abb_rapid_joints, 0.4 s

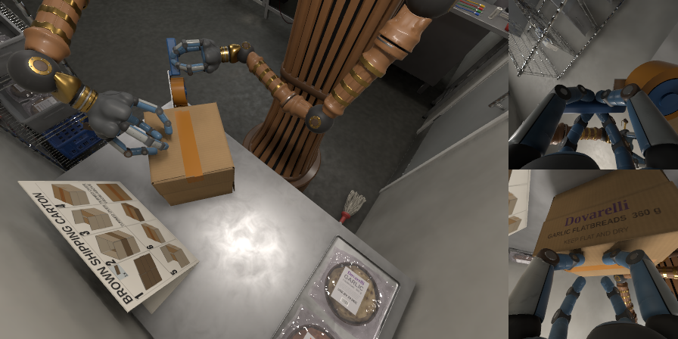R joints 41 90 -103 71 136 -82 -145, 724 -186 1122, -34 57 -75, -88 9 46, 51, tips 0 -35 178, 36 0 179, 0 36 179, -36 0 179. L joints -14 26 -85 100 -58 -62 76, 402 -439 1071, 75 -66 0, 2 2 -100, 19, tips 0 20 174, 16 6 174, -9 -19 175, -24 -5 176. Torso joints 453. Base. Camera 904 208 1700, -41 -18 -89, -56 82 9
T_ROB_R: MoveAbsJ [41.1,89.8,-102.7,70.8,135.6,-82.0,-144.7], vmax, fine, tool0;
T_ROB_R: g_MoveTo 51.2;
T_ROB_R: Set_thumb [0.0,-35.2,178.3];
T_ROB_R: Set_index [36.4,0.3,179.0];
T_ROB_R: Set_middle [-0.1,35.6,179.1];
T_ROB_R: Set_ring [-35.5,0.1,179.1];
T_ROB_L: MoveAbsJ [-13.6,25.8,-84.6,99.7,-58.1,-62.4,76.0], vmax, fine, tool0;
T_ROB_L: g_MoveTo 18.6;
T_ROB_L: Set_thumb [0.0,19.6,174.5];
T_ROB_L: Set_index [15.8,5.8,174.0];
T_ROB_L: Set_middle [-8.9,-18.5,174.9];
T_ROB_L: Set_ring [-23.7,-4.6,176.2];
Set_torso [452.9];
Set_base [0.0,0.0,0.0];

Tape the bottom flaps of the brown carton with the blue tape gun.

T_ROB_R: MoveAbsJ [40.8,89.0,-103.1,69.9,135.5,-82.2,-145.3], vmax, fine, tool0;
T_ROB_R: g_MoveTo 59.2;
T_ROB_R: Set_thumb [0.0,-43.2,182.3];
T_ROB_R: Set_index [44.4,-13.2,181.5];
T_ROB_R: Set_middle [0.0,35.5,179.1];
T_ROB_R: Set_ring [-35.4,0.1,179.2];
T_ROB_L: MoveAbsJ [-14.4,26.8,-85.1,99.1,-57.9,-64.9,69.1], vmax, fine, tool0;
T_ROB_L: g_MoveTo 3.1;
T_ROB_L: Set_thumb [-4.0,-1.4,160.4];
T_ROB_L: Set_index [-11.9,-18.9,152.0];
T_ROB_L: Set_middle [17.6,14.0,149.4];
T_ROB_L: Set_ring [12.8,19.1,148.9];
Set_torso [452.1];
Set_base [-0.1,0.0,0.0];
